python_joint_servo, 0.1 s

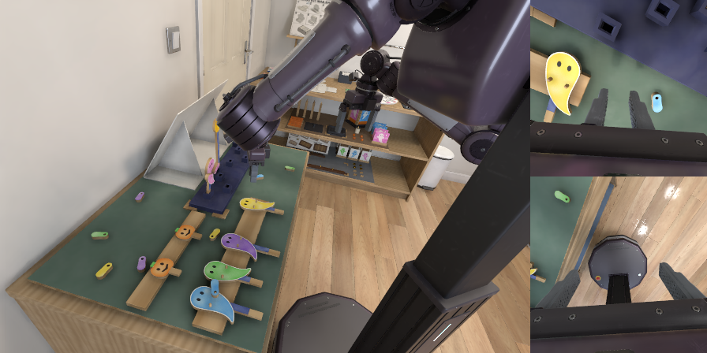R joints 0 1 -32 114 1 -114 31, 375 -36 1040, 0 0 -100, 0 -100 0, 110. L joints 10 40 -25 85 -75 -48 173, 399 295 868, 0 0 -100, 98 -20 0, 28. Torso joints 922. Base. Camera -296 553 1383, 75 -33 -57, -33 -94 11
right.servo_j([-0.003, 0.010, -0.561, 1.995, 0.013, -1.986, 0.549])
right.gripper.move(0.110)
left.servo_j([0.177, 0.699, -0.439, 1.482, -1.304, -0.836, 3.018])
left.gripper.move(0.028)
torso.move(0.922)
base.move(0.000, 0.000, 0.000)

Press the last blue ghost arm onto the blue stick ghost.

left.servo_j([0.229, 0.523, -0.331, 1.327, -1.285, -0.980, 3.007])
